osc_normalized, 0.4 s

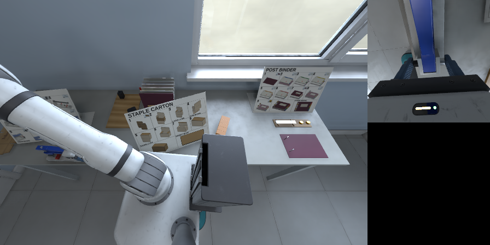R 497 -134 50, 0 0 -100, 6 -100 0, 72. Base. Head -85 58. Camera -70 81 793, 5 -53 -85, -100 -9 0

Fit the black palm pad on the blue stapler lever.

[0.001, 0.000, 0.017, 0.000, 0.000, 0.000, -0.45, 0.000, 0.000, 0.000, 0.000, 0.000]
